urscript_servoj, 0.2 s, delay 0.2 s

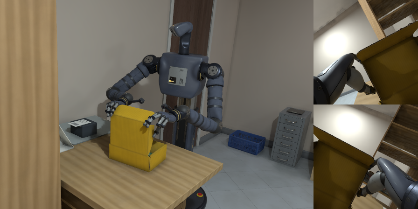R joints 43 33 -56 102 -17 -46 78, 671 -89 212, 70 24 -68, 70 1 72, 82, tips 13 0 126, 23 100 126, 6 95 125, -10 40 63, -21 39 57. L joints 23 15 -19 101 7 -35 24, 677 125 209, 68 -28 -68, -70 4 -72, 89, tips 14 4 124, 24 -101 125, 7 -99 125, -10 -40 66, -21 -39 59. Torso joints 725. Base. Camera 1723 668 661, -86 -43 -27, -46 88 7
servoj([0.7449, 0.5730, -0.9755, 1.7851, -0.3039, -0.7957, 1.3603]) # right
rq_move(36) # right
set_thumb([0.013, 0.000, 0.126]) # right
set_index([0.023, 0.100, 0.126]) # right
set_middle([0.006, 0.095, 0.125]) # right
set_ring([-0.010, 0.040, 0.063]) # right
set_little([-0.021, 0.039, 0.057]) # right
servoj([0.4027, 0.2612, -0.3279, 1.7648, 0.1254, -0.6094, 0.4139]) # left
rq_move(18) # left
set_thumb([0.014, 0.004, 0.124]) # left
set_index([0.024, -0.101, 0.125]) # left
set_middle([0.007, -0.099, 0.125]) # left
set_ring([-0.010, -0.040, 0.066]) # left
set_little([-0.021, -0.039, 0.059]) # left
set_torso([0.725])
set_base([0.000, 0.000, 0.0000])

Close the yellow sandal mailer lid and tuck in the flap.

servoj([0.5177, 0.5596, -0.8882, 1.8289, -0.7980, -0.6741, 1.6150]) # right
rq_move(34) # right
set_thumb([0.015, -0.002, 0.125]) # right
set_index([0.024, 0.097, 0.126]) # right
set_middle([0.006, 0.096, 0.125]) # right
set_ring([-0.010, 0.041, 0.060]) # right
set_little([-0.021, 0.040, 0.055]) # right
servoj([0.2184, 0.2443, -0.2799, 1.8092, 0.0341, -0.2821, 0.4114]) # left
rq_move(19) # left
set_thumb([0.017, 0.005, 0.125]) # left
set_index([0.024, -0.098, 0.126]) # left
set_ring([-0.010, -0.041, 0.067]) # left
set_torso([0.724])
set_base([0.000, 0.000, 0.0002])
